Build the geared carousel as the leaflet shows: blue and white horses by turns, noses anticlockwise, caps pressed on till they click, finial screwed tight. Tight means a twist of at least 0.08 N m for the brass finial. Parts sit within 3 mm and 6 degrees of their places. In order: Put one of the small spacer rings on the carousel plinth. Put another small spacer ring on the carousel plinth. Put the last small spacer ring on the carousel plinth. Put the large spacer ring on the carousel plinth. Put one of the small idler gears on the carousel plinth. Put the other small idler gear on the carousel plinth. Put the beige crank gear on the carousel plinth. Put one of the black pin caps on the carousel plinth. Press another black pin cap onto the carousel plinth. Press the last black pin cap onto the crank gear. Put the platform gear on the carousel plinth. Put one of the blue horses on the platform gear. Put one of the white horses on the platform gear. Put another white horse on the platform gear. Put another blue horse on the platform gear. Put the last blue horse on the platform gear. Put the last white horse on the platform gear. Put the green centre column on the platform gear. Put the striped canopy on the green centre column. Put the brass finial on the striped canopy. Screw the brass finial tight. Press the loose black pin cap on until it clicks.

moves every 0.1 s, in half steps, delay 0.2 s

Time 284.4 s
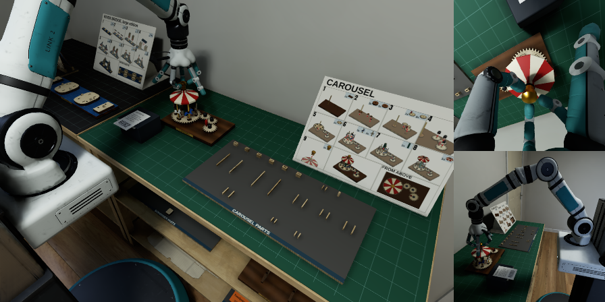C539 R459616491500600500536500593031t500476632i608465634m514519632r486520632l389464631e422506409

R501496496502398500500i503499498
R500498498502396500500
R498498498500396498500i504499496
R498498498500398498500
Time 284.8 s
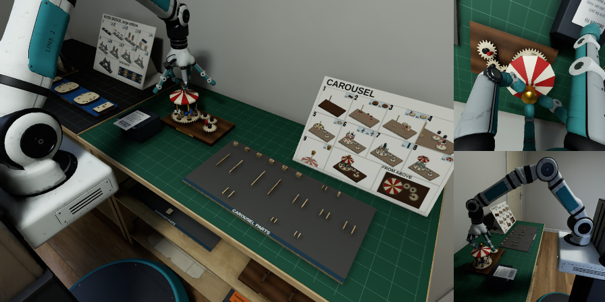C539 R459616491500600500461500592031t500476632i608465633m514519632r486520632l389464631e422506408

R501498496500398500500
R501498496500398500500
R501498496500406500500
R501498496500418500500t500501500m499499500r500499500
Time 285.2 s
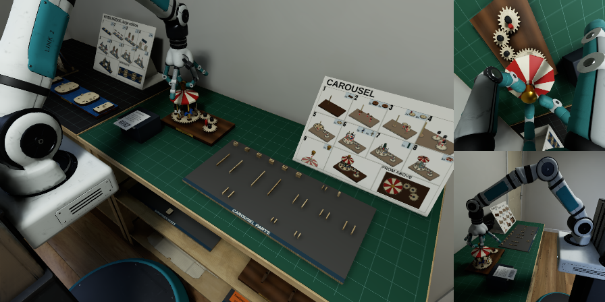C539 R458616491500600500408500539031t500476632i612464630m514519632r486520632l389464631e422506408

R501498496500448500500t500504500m497497500r503496500
R500498498500480500500t500508500m495494500r505494500
Rt500510500m494492500r506492500
R500498498502502500500t500500499m500499499r500499499l499500499
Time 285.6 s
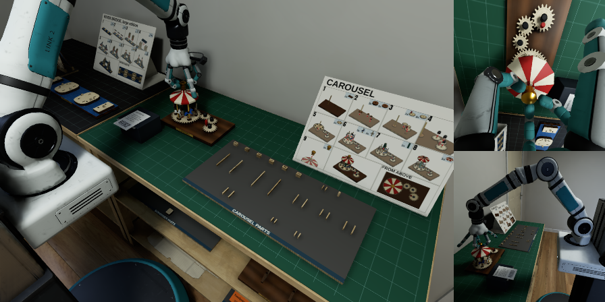C539 R459616491500600500402500482029t500477632i612464629m513518632r486519632l389464631e422506408

R499498496t500502497i497501503m498497497r501498497l501500500
R501500496500504500500t500506493i494501505m496495493r503495493l503501503
R500498498500528500500t500508493i494502505m495494494r505494494l505502505
R500496498500560500500t500509494i494502505m495494495r505493495l506502504
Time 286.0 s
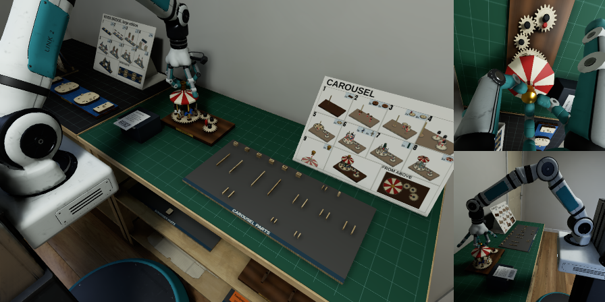C539 R458616491500600500402500481023t500480633i612464630m511515633r488516633l390464632e422506408

R500496498500584500500t500508495i494502505r504494496l506502504
R500496498500596500500i494502505l506502504
R500496498500600500500i494502504l507502504
R500496498500602500500i494502504l507502504
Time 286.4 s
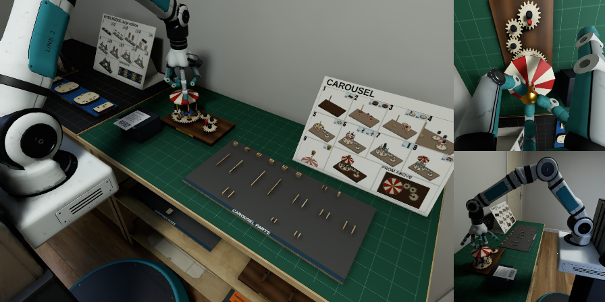C539 R458617491500600500402500520020t500482631i605466636m511515631r489515631l397467638e422506408

R500496498500604500500i494502504l507502504
R500496498500604500500i493502504l507502504
R502496498500602500500
R502496498500602500500
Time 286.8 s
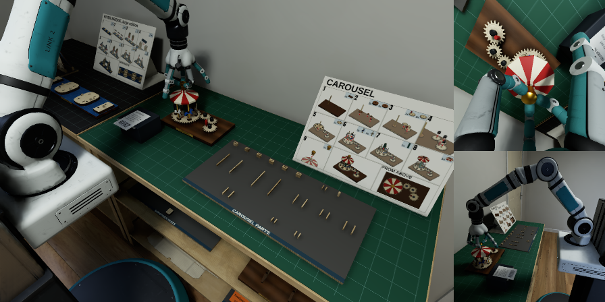C539 R458617491500600500443500582021t500482631i598468641m511515631r489515631l405469642e422506408

R502496498502604500500i497501501r504494496l503501501
R503496497502604500500
R503496497500602500500i497501501
R503496497500602500500
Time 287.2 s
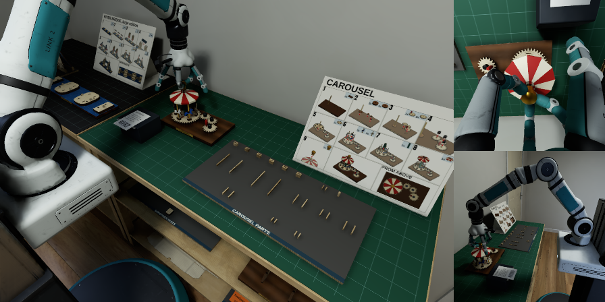C539 R458617491500600500516500599020t500482631i592470644m511515631r489515631l410471645e422506409

R503496497500604500500
R503496497500604500500
R501496496500602500500
R501496496502602500500
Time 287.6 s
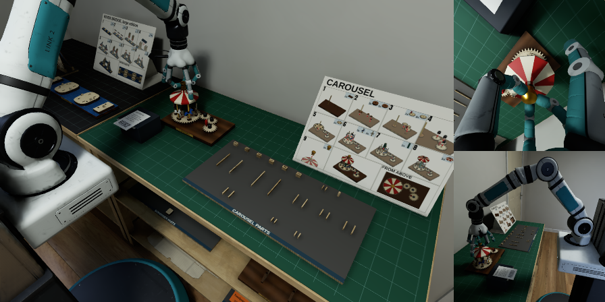C539 R459617491500600500580500560020t500482631i590471645m511515632r490515632l412471645e422506408

R503496497502604500500
R503496497500604500500
R501496496500602500500
R501496496500602500500
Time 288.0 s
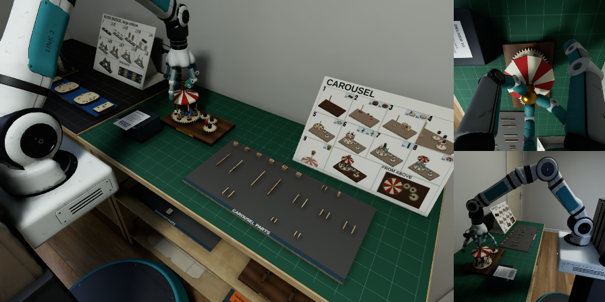C539 R459617491500600500599500487020t500482632i590471645m511515632r489515632l412471645e422506408

R501496494500602500500
R501496496500604500500
R501496496502602500500
R501496496502596500500
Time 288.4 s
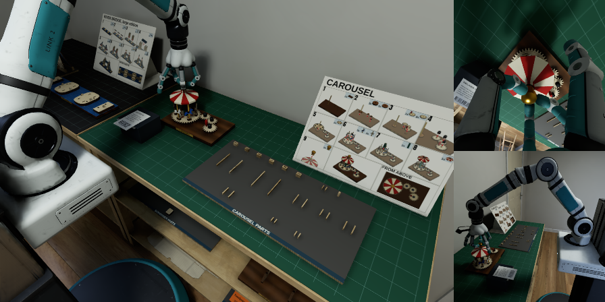C539 R459617491500600500562500422020t500482632i590471645m511515632r489515632l412471645e422506408

R501496496500584500500
R499496496500554500500
R499496496500522500500
hold
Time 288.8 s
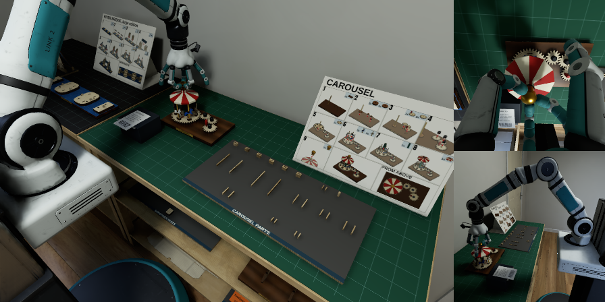C539 R459617491500600500496500400020t500482632i590471645m511515632r489515632l412471645e422506408

hold
Rt500507495m496495496r503495496
R501496496500498500500t500503498m498498499r501498499
Rt500499500m500501500r500501500
R501496496500502500500
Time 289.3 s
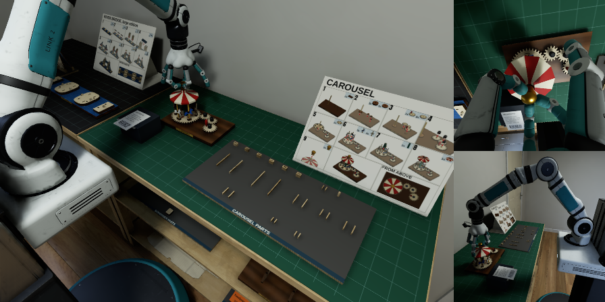C539 R459617491500600500486500401021t500482632i590471645m511515632r489515632l412471645e422506408

Rm501501500r500501500
R501498496500494500500t500500499r499501499
R501498496500466500500t500498499m502502499r498502499
R500498498500438500500t500497499
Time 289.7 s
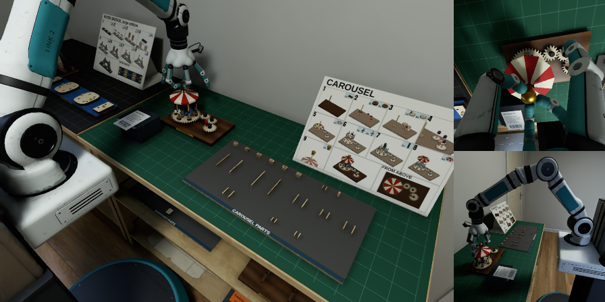C539 R459616491500600500486500401024t500480632i590471645m511516632r488516632l412471645e422506408

R500498498502416500500
R500498498502402500500i503499499l497499499
R501498496500398500500t500499501i512496494m501502501r500501501l488496493
R500498498500398500500i513496492l487496492
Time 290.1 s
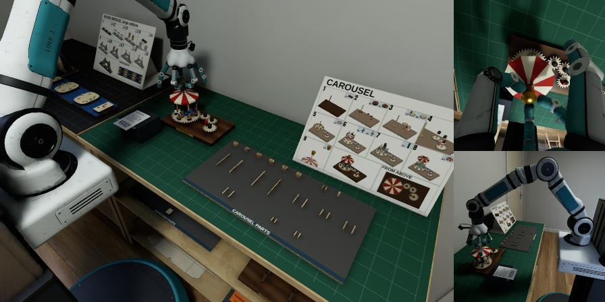C539 R459616491500600500535500406029t500477631i590471645m513517631r487518631l412471645e422506408

R500498498500398500500i515495489r499501501l487496492
R500498498500398500500i511497492l489497492
R500498498500396500500i509497493l492497494
R500498498500396500500i506498495l493498494
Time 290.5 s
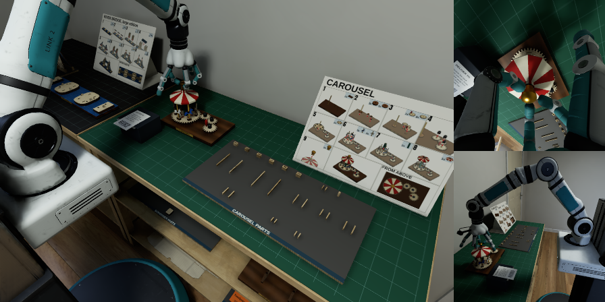C539 R459617491500600500594500466031t500476632i606465634m514519632r486519632l396466636e422506408

R500498498500398500500
R500498498500398500500l496499497
R500498498500398500500l498499499
R501496496500398500500i501500499l499499499
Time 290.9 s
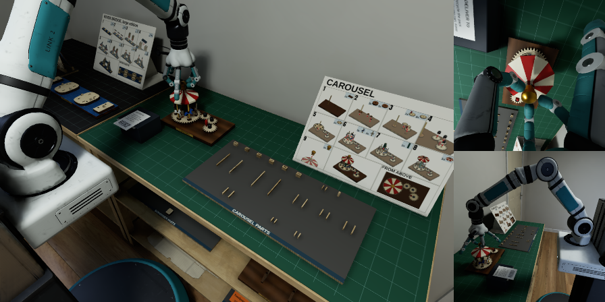C539 R459617491500600500595500532031t500476632i612464630m514519632r486519632l390464631e422506409

R501496496500396500500l499500499
R498498498500396500500l499500499
R498498498500398500500
R500498498500398500500
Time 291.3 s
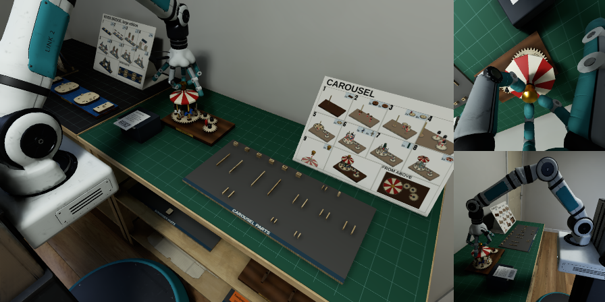C539 R459616491500600500545500589031t500476632i613464629m514519632r486519632l388464630e422506408

R501498496500398500500
R501498496500398500500
R498498498500398500500
R498498498500398500500
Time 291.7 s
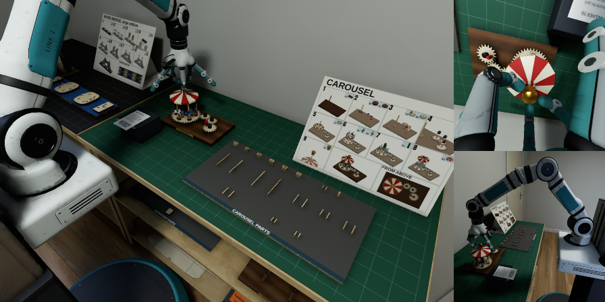C539 R459617491500600500470500595031t500476632i613464629m514519632r486519632l387463629e422506408

R500498498500396500500
R501498496500396500500
R501498496500398500500
R499498496502406500500
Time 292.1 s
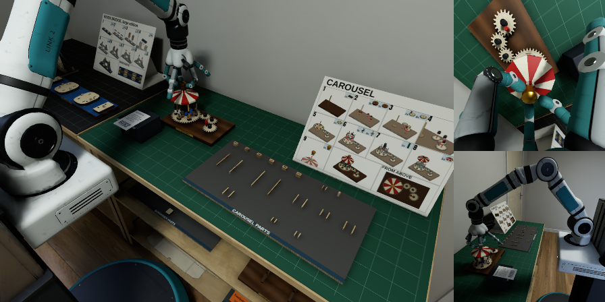C539 R459617491500600500412500547031t500476632i613464629m514519632r486519632l387463629e422506409

R501496496502418500500t500501500m500499500r501499500
R501496496500448500500t500505500m498497500r503497500
R500498498t500508500m496494500r505494500
Rt500510500m494492500r506492500
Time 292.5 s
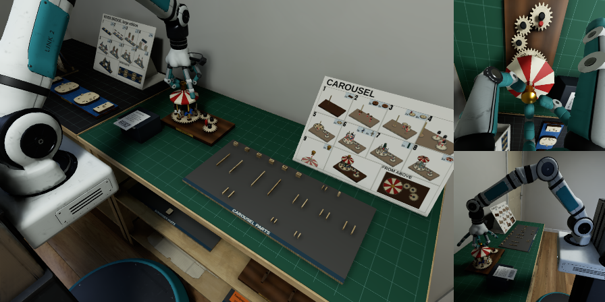C539 R459616491500600500401500484031t500476632i613464629m514519632r486519632l387463629e422506408

Rt500501499i499500501m499500499r500499499l501500501
Rt500503496i496501504m498498497r502497496l504501504
R501500496500504500500t500506492i494502505m497495494r504495493l506502505
R501498496500530500500t500508493i494502505r504494494l506502505
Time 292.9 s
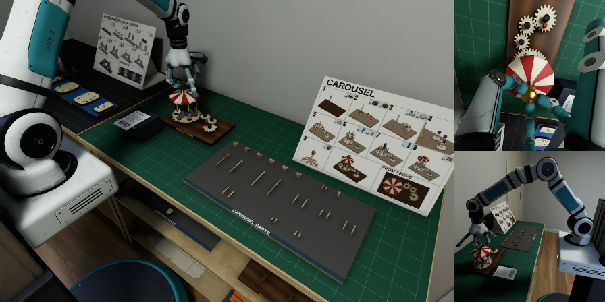C539 R458616491500600500402500481022t500481634i613464629m511516633r489516633l387464629e422506408

R500496498500562500500t500508495i494502505m496494496r505493496l506502505
R500496498500586500500i494502505r504493496l506502505
R500496498502600500500i494502505l506502505
R500496498500604500500i494502504m495494496l506502504
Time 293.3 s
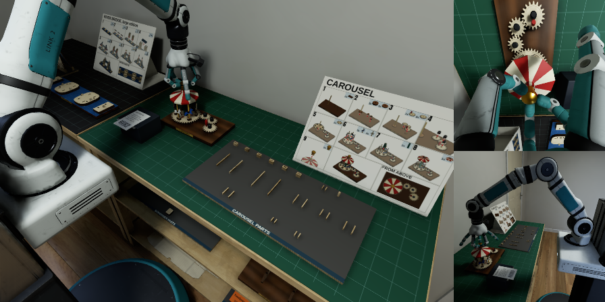C539 R458617491500600500401500512021t500482631i606466635m511515631r490515631l394466635e422506409

R500496498500606500500i494502504l506502504
R500498498500606500500i495502503l506502504
R500498498500606500500i494502503l506502504
R500498498500606500500
